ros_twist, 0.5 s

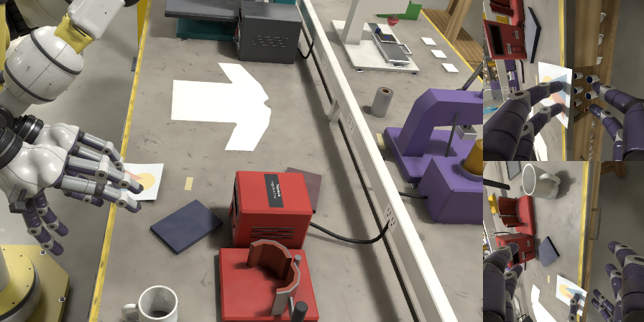R 684 -3 1000, 51 39 -77, -61 -47 -64, 202, tips 29 -117 235, 29 117 235, -29 117 235, -29 -117 235. L 534 202 887, 67 46 -59, -48 -33 -81, 66, tips 29 78 235, 29 -14 235, -29 -13 235, -29 77 235. Camera 1296 -501 1842, -35 68 -64, 83 54 12

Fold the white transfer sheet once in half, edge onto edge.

right_twist: {linear: {x: 0.000, y: 0.000, z: 0.000}, angular: {x: 0.00, y: 0.00, z: 0.00}}
right_gripper: {position: 0.202}
right_thumb: {thumb_x: 0.000, thumb_y: 0.000, thumb_z: 0.000}
right_index: {index_x: 0.000, index_y: 0.000, index_z: 0.000}
right_middle: {middle_x: 0.000, middle_y: 0.000, middle_z: 0.000}
right_ring: {ring_x: 0.000, ring_y: 0.000, ring_z: 0.000}
left_twist: {linear: {x: -0.017, y: -0.011, z: -0.001}, angular: {x: 0.00, y: 0.00, z: 0.02}}
left_gripper: {position: 0.065}
left_thumb: {thumb_x: 0.000, thumb_y: 0.000, thumb_z: 0.000}
left_index: {index_x: 0.000, index_y: 0.000, index_z: 0.000}
left_middle: {middle_x: 0.000, middle_y: 0.000, middle_z: 0.000}
left_ring: {ring_x: 0.000, ring_y: 0.000, ring_z: 0.000}
